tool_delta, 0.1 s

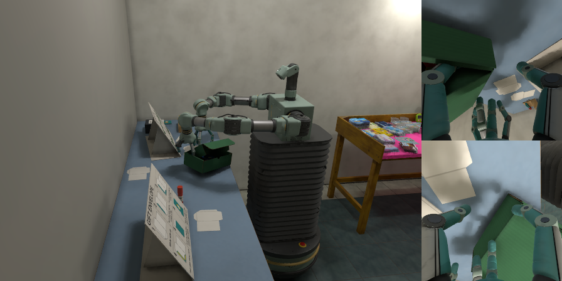R -46 799 1810, 6 99 -12, 70 -12 -70, 90, tips 0 -50 147, 42 25 147, -52 31 146. L -129 790 1688, 2 94 34, -100 3 -2, 102, tips 0 58 147, 58 -22 146, -50 -29 147. Base. Camera 896, 0 40 92, 100 0 0

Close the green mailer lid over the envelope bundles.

R504500513502505500493t500500500i502500500m511494502 L501507474497504502503t500500500i510514496m500499500 B500500500
